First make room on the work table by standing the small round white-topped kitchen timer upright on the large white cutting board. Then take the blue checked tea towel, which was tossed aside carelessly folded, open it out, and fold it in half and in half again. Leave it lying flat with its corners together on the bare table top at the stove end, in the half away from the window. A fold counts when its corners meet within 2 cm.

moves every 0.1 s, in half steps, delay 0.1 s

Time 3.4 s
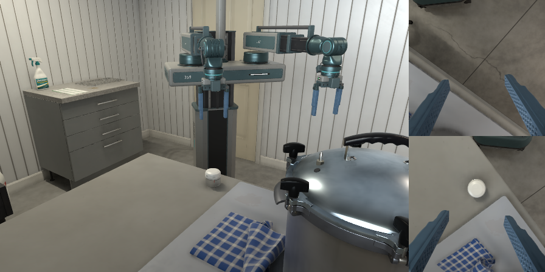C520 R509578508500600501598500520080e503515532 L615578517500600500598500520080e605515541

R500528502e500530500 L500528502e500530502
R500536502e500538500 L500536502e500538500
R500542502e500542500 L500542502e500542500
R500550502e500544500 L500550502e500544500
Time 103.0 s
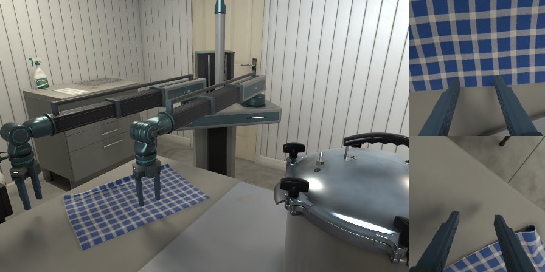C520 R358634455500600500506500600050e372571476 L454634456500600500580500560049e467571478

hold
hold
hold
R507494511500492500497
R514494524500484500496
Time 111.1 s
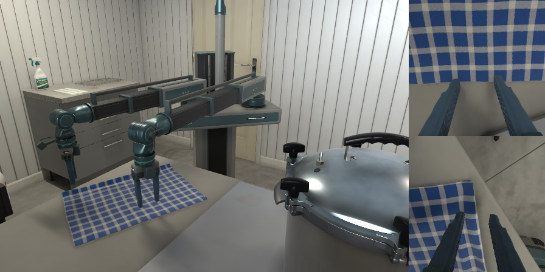C520 R377635495500600500477500597035e393572516 L453635456501600498581500559049e465572479

R542494521500538500500
R542494519500538500500 L498494500498502500500
R540496518500538500500 L500496500498502500500
R540496518500538500503 L498496502
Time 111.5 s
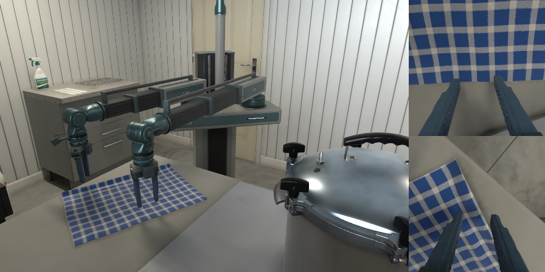C520 R386635499500600500506500600039e402572520 L453635455502600496582500557049e464572480

R542496521500536500500 L498496502498502498500
R542496521500536500500 L498496500496502498500
R542496519500538500500
R542496519500538500504 L498496502498500500500
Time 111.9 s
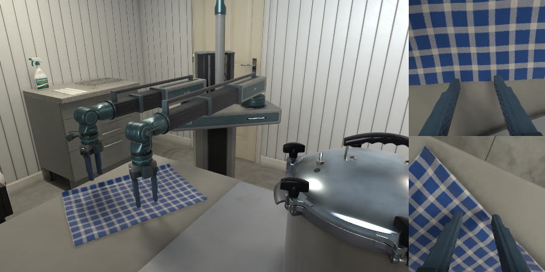C520 R396635503500600500538500593042e410572524 L452635455504600495582500557049e463572480

R542496519500538500500 L498496502498502498500
R542496519500538498500 L498496502498502498500
R540496520500536498500 L498496502498502500500
R540496520502536500504 L498496502496502500500
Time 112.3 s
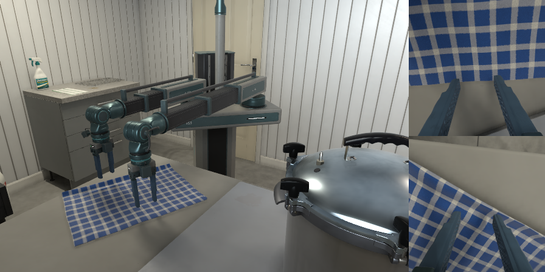C520 R405635507501600500563500578046e418572529 L451635455504600493583500556049e462572481

R542496519502538500500 L498494502
R540496518500536500500 L498494500498500498500
R532496516500528500500
R523496513500520500500 L500496502498502500500
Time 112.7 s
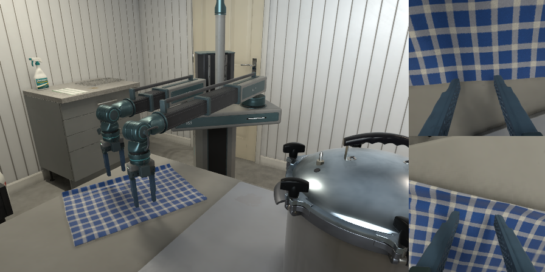C520 R412635511500600500580499560050e426572532 L451635455506599492583500555049e461572482

R513496507500510500500 L500496502
hold
hold
hold
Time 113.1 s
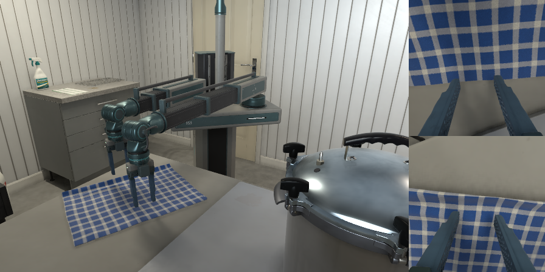C520 R415635512500600501584499555050e427572533 L450635455506599491584500554049e460572482

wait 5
R504496500498504500500
R506496501498506502500
R504496502500504502500 L502496502502500500500
hold
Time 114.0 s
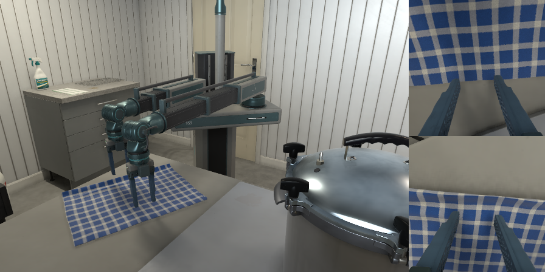C520 R415635511500600500585500553050e428572534 L450635455506599491584500554049e461572482

hold
R502496502
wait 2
R502502502 L502500502
R502514502e498518500 L502514502e500518502
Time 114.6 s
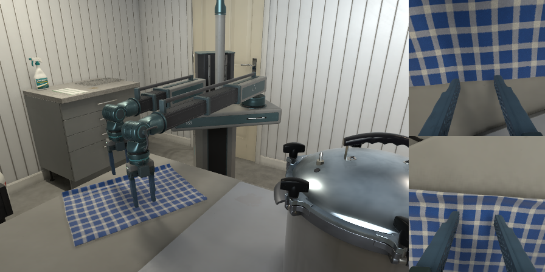C520 R415636512500600500585500553050e428572534 L450635455506600492584500554049e461572482

R502530502e498534500 L500530502e500534502
R500542502e498542500 L500542502e500542500
R500542502e498544500 L502542502e502544502
R502534500e498538500 L502534502e502538502
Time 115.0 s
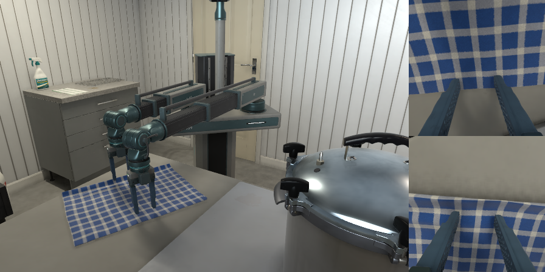C520 R415644512500600500585500553050e428581534 L450644455506600492584500554049e461581482

R502518500e500522500 L502518502e500522502
hold
hold
hold
hold
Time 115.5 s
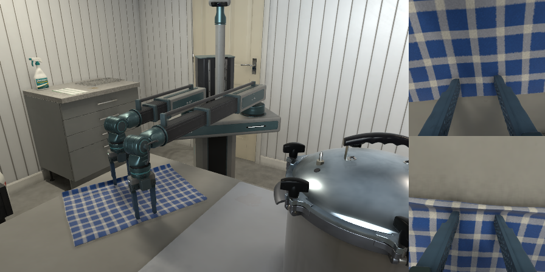C520 R415647511500600500585500553050e428584533 L450646455506600492584500554049e461584482

hold
R502498502
hold
hold
hold
L500498502
hold
R502498502 L502498500
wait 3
R502500502 L500500502
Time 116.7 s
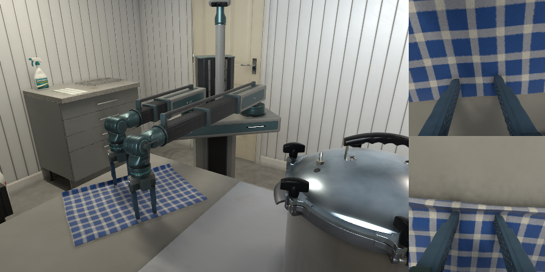C520 R415647511500600500585500553050e428584534 L450646455505600492584500554049e461584482

hold
hold
L500500500
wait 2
R500500502510500505500
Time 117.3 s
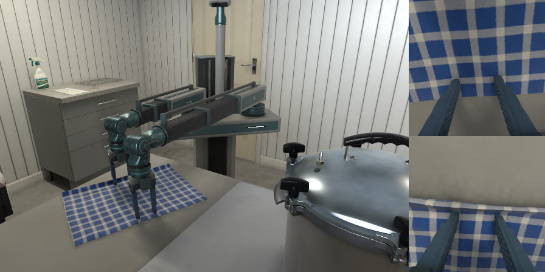C520 R415647512499600500585501553050e428584533 L450646455505600492584500554049e460584482

R500498502519500510500
R500494502527500515500
R500488502530500517500
R500482502530500517500
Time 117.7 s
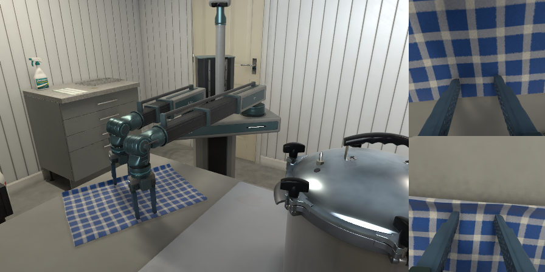C520 R415646512489598517585500553050e432584524 L450647455506600492584500554049e460584481

R500480502528500517500
R495486510517500510500
R490498515504500500500
R490510515489500493500
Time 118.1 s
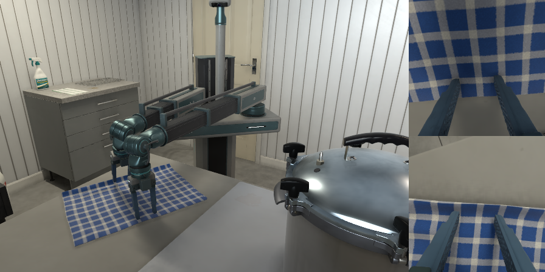C520 R413644514483595528585499553050e434584519 L450647455506600492584500554049e460584481

R497516508477500485500
R500514504475500485500
R500510502477500487500
R500504502487500493500
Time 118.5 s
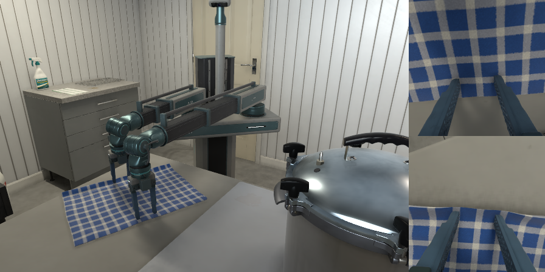C520 R413646515493599511585500553050e430584529 L450647455506600492584500554049e460584481

hold
R500500498
hold
R500500498500500500490 L500500500498500502490
R500500500
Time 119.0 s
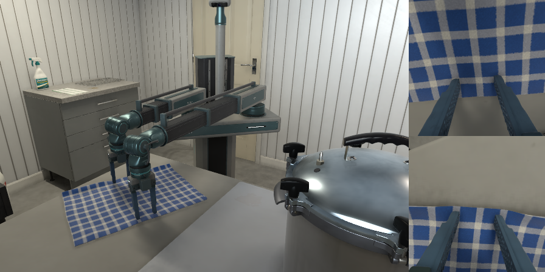C520 R413646515494599510585500553050e429584531 L450647455505599491584500554048e461584482

R500500502500500500490 L500500502500500500490
L498500502500500500490
R498498502502500500490 L498500502500500502490
R498498502502500500490 L498500502500500502490
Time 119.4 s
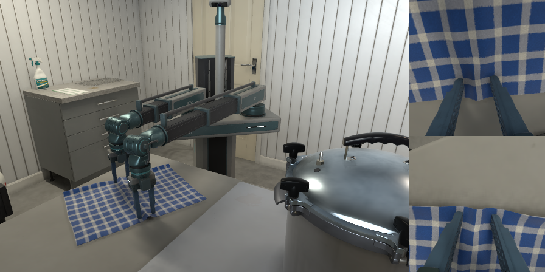C520 R413646515494599510585500553037e429584531 L450647456505600492584500554032e460584482

R500500502500500500490 L498500502500500500490
R500500502500500500490 L496500502500500500490
R500500502502500500490 L498500502498500502490
R498500502502500500490 L498500504498500502490
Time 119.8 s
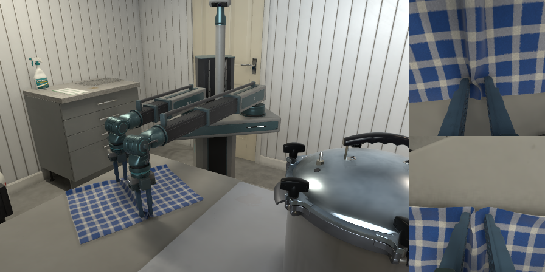C520 R413646516494599510585500553012e429584531 L450647456505599491584500555013e460584482

R498500502500500500491 L498500502500500500493
R498500502500500500494 L496500502500500500494
hold
hold
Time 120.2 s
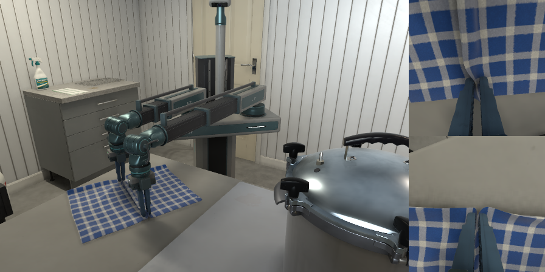C520 R412647516494599510585500553005e428584531 L450647456506599491584500555007e460584483

hold
R500494502 L498494500
R500482502e500482500 L498482500e500482500
R500466502e500468500 L500466500e500468500
R502458502e500462498 L502458502500500500495e500462498
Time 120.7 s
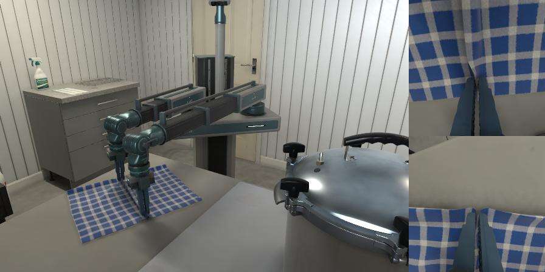C520 R412642516494599510585500553004e428581532 L450643456505599491584500555005e460581483

R502464502e500468498 L502464502e500468498
R502480502 L502480502
hold
hold
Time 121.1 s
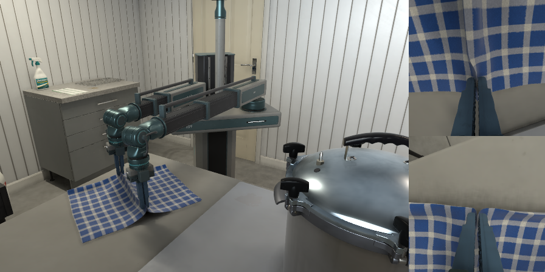C520 R412639516494599511585500553004e429577532 L450640456506599492584500555003e460577483

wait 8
R502494502 L502494502
R502484502e498488500 L502484502e500488500
R500470502e498474500 L502470502e500474498
R500456502e498464498 L502456502e500464500
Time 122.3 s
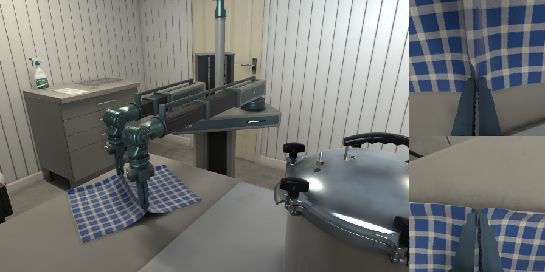C520 R412637516494599511585500553004e429574532 L450637456506599492584500555003e460574483

R502446502e500458498 L502446502e500458500
R502438502e501456494 L500438500e498456502
R502438502e500458496 L500438502e498458502
R502442502e498458498 L502442502e500458500
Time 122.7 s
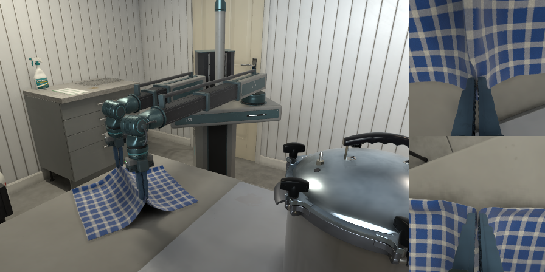C520 R412627516493599511585500553004e429564531 L450627456506599491584500555003e460564483

R502440502e498458498 L502440502e500458500
R500440502e498458498 L502440502e500458500
R500442502e498458498 L502442502e500458500
R502440502e498458498 L502440502e500458500
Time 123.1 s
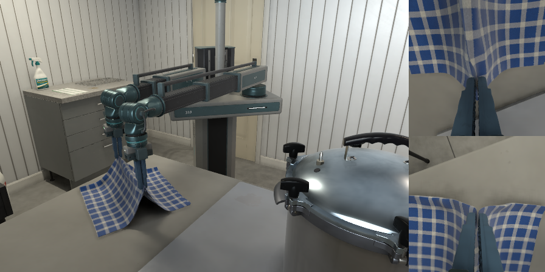C520 R412618516493599511585500553004e429554531 L450618456506599491584500555003e460554483

R502442502e500458498 L502442502e500458498
R502446502e498458500 L502444500e500458498
R502456502e498460502 L502456500e500460496
R502472502e498476502 L502472502e500476498
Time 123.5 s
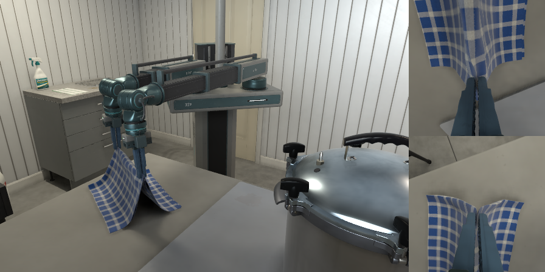C520 R412608516494599511585500553004e429544532 L450608456506599491584500555003e460544483

hold
hold
hold
hold
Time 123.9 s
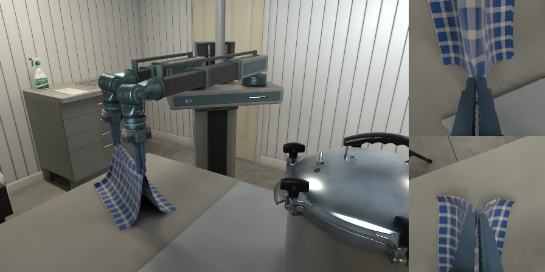C520 R412606516494599511585500553004e429544532 L450606456506599492584500555003e460544483

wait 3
R491496487495496506500 L499496494495496506500
R479496468489492511500 L496494485489492513500
R469494452484486516500 L493492475484486518500
R462490442480484520500 L491488471480484520500
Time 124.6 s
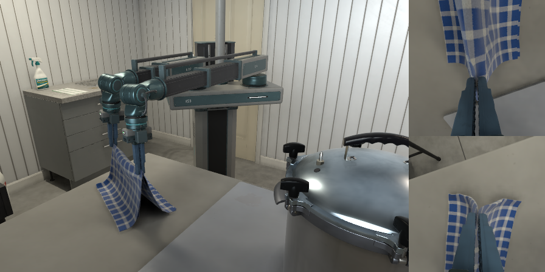C520 R407606508484599501580512559004e429544530 L448606452497598483579513560003e463544484

R459486437478482522500 L489484469478482522500
R459482437477482524500 L490480467477482524500
R461478437477484524500 L492476467478482522500
R459474435477482524500 L494472467478482522500
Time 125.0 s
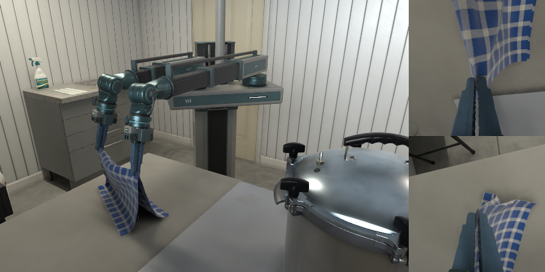C520 R399603495471594484570533564004e429544527 L446603445486594468568533566003e468544487

R459470435478482522500 L494468467478482522500
R461466437478484522500 L494464467478482522500
R463462438478482522500 L493462469478484522500
R464460440479482522500 L493460471478484522500
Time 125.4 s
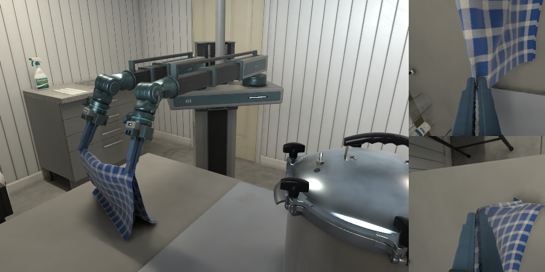C520 R389597480459584464553553566004e427544525 L444596437476584451551554567003e472544490

R469462450482486518500 L495464475482486518500
R478468463484490514500 L496472481486490515500
R490480481 L499482490493494507500
R498490496498498504500 L502490498496498504500
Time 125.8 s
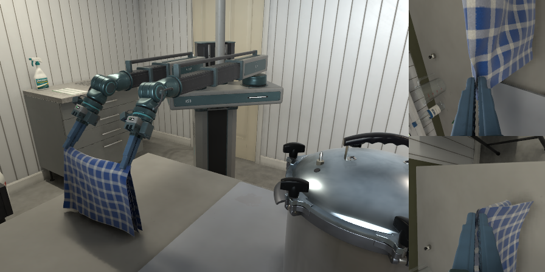C520 R384591471454576453542565563004e425544523 L443591433473576441540565565003e473544492

hold
hold
hold
hold
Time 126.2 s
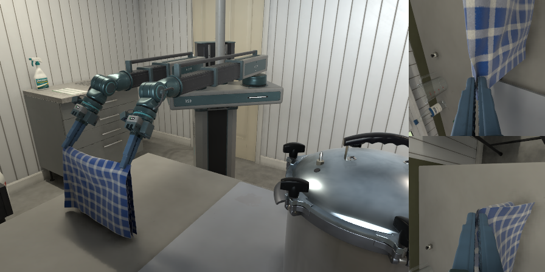C520 R384591471454575453542565563004e425544523 L443591433472575440540566564003e474544492

hold
hold
R502496502
hold
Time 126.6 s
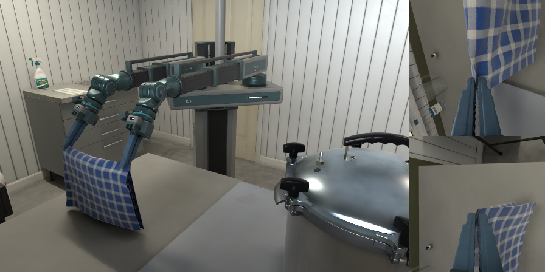C520 R384591471454575453542565563004e425544523 L443591433472575440540566564003e474544492

hold
hold
hold
hold
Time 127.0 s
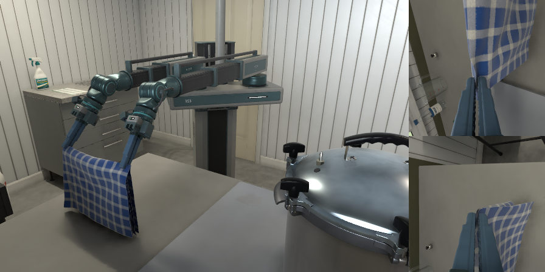C520 R384591471454575453542565563004e425544523 L443591433472575440540566564003e474544492

hold
hold
hold
hold
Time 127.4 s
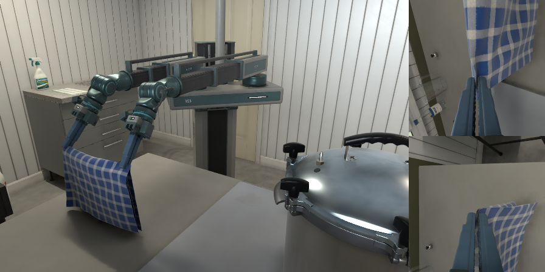C520 R384591471454575453542565563004e425544523 L443591433472575440540566564003e474544492

hold
hold
hold
hold
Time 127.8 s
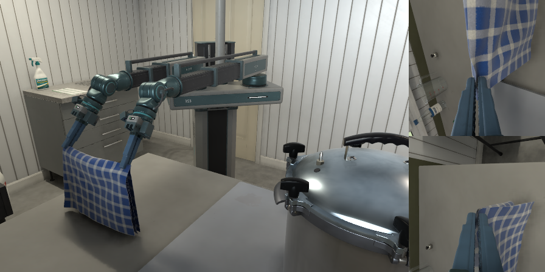C520 R384591471454575453542565563004e425544523 L443591433472575440540566564003e474544492

hold
hold
hold
hold
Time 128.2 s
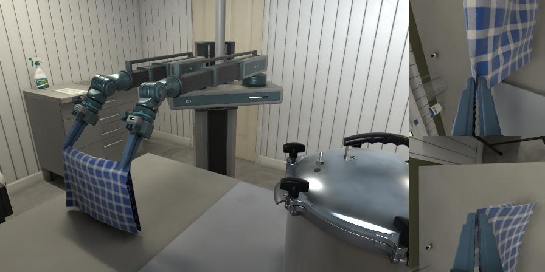C520 R384591471454575453542565563004e425544523 L443591433472575440540566564003e474544492

hold
hold
hold
R504498504500500498500 L502498504500500500500
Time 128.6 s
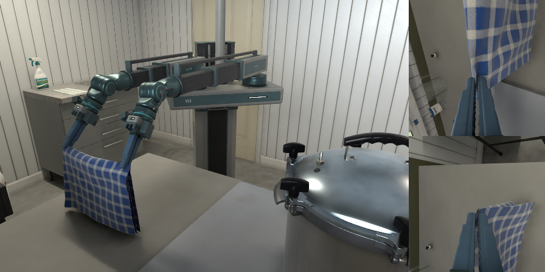C520 R384591471454575453542565563004e425544523 L443591433472575440540566564003e474544492

R509504513504500496500 L507504513504500496500
R516510524509500495500 L516512524509498493500
R526514539513500491500 L526516539513498489500
R535518550515500490500 L533518550515500490500
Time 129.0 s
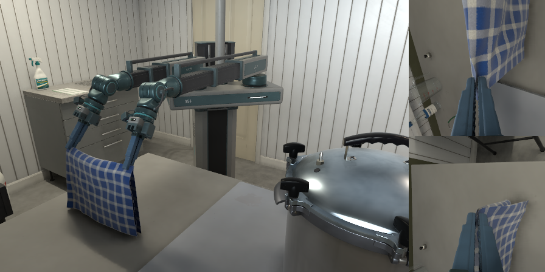C520 R387594476458580457544559567004e426544525 L446594437476580445542560568003e474544494

R538516556515500490500 L538516556515500490500
R538514558513500489500 L538516558515500492500
R538516558515500490500 L538516558515500490500
R536518556517500490500 L538518556517500488500
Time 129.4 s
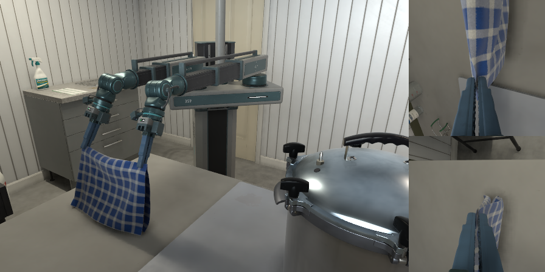C520 R397599490465588468549546574004e430543531 L455599451484588456547547575003e478543500

R535520552522500486500 L535522552522500486500
R531522548526500483500 L531522548526500485500
R524518537526500483500 L524520537528500481500
R519516528528500481500 L519518530528500481500
